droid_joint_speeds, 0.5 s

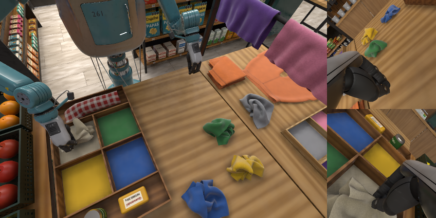R joints 78 55 -93 93 44 -47 59, 572 -303 805, -3 0 -100, 100 0 -3, 0, tips 13 35 124, 19 49 125, 4 50 125. L joints 13 27 -1 128 22 -92 17, 452 289 863, 0 0 -100, -100 0 0, 0, tips 15 -45 123, 21 -52 125, 4 -48 124. Torso joints 277. Base. Camera 889 -86 1379, -47 26 -85, 42 91 4

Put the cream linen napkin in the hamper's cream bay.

[-0.07, -0.09, 0.01, -0.17, -0.09, 0.11, 0.02, 1.00, 0.000, 0.000, 0.000, 0.000, 0.000, 0.000, 0.000, 0.000, 0.000, 0.00, 0.00, 0.00, 0.00, 0.00, 0.00, 0.00, 1.00, 0.000, 0.000, 0.000, 0.000, 0.000, 0.000, 0.000, 0.000, 0.000, 0.000, 0.000, 0.000, 0.000]
